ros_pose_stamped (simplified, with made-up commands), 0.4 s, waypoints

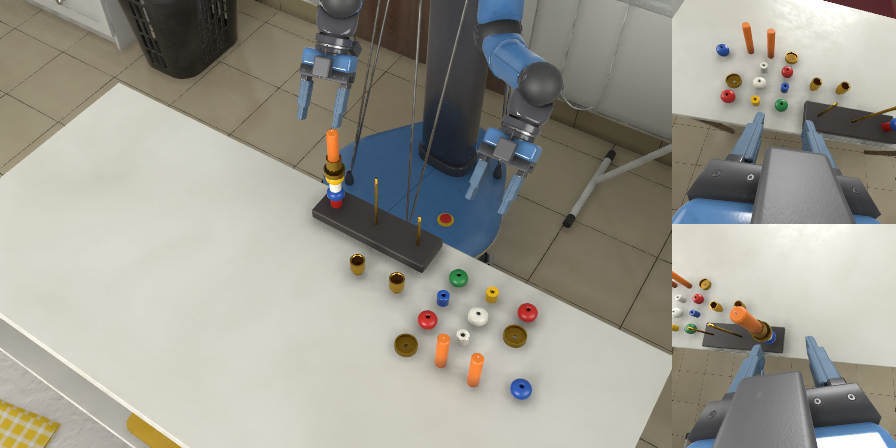R 526 119 203, 57 22 -79, 36 -93 0, 60. L 453 459 149, 70 9 -71, 13 -99 0, 54. Camera 1276 889 1217, -44 -44 -78, -67 74 -4
right_pose: {position: {x: 0.5263, y: 0.1192, z: 0.2026}, orientation: {x: -0.931, y: -0.173, z: -0.315, w: 0.059}}
right_gripper: {position: 0.0600}
left_pose: {position: {x: 0.4532, y: 0.4592, z: 0.1492}, orientation: {x: -0.921, y: -0.059, z: -0.383, w: 0.025}}
left_gripper: {position: 0.0543}

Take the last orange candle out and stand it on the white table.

right_pose: {position: {x: 0.5098, y: 0.1567, z: 0.1985}, orientation: {x: -0.904, y: -0.198, z: -0.370, w: 0.081}}
right_gripper: {position: 0.0560}
left_pose: {position: {x: 0.4533, y: 0.4594, z: 0.1490}, orientation: {x: -0.921, y: -0.060, z: -0.383, w: 0.025}}
